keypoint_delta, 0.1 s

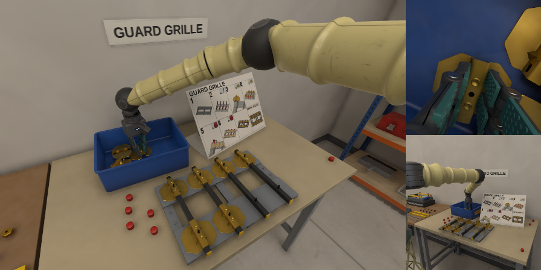R -266 521 618, 0 100 0, -77 0 -63, 20. Base. Camera 555, 1 58 81, 100 -1 0

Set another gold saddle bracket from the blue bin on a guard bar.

R506500504485500488515500513 B500500500
